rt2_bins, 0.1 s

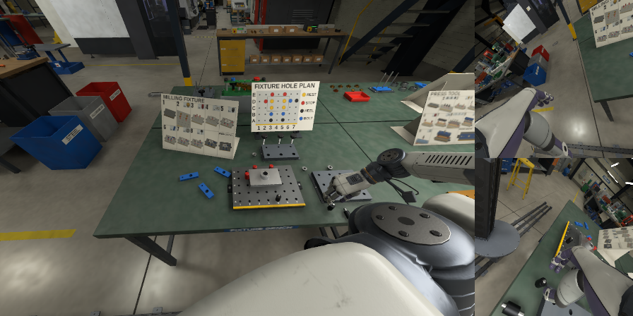R 210 -516 939, 0 0 -100, 42 91 0, 36, tips 15 21 124, 24 73 126, 6 73 125, -10 40 66, -21 39 59. L 412 464 1216, 0 0 -100, -100 0 0, 96, tips 15 12 123, 21 -106 124, 4 -106 125, -13 -107 122, -28 -104 102. Base. Head -28 47. Camera 121 -38 1497, 61 -32 -73, -47 -88 0

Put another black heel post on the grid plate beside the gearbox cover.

0 128 128 128 128 128 128 159 128 128 128 128 128 128 128 128 128 128 128 128 128 128 128 128 128 128 128 128 128 0 128 128 128 128 128 128 128 128 128 128 128 128 128 128 128 128 128 128 128 128
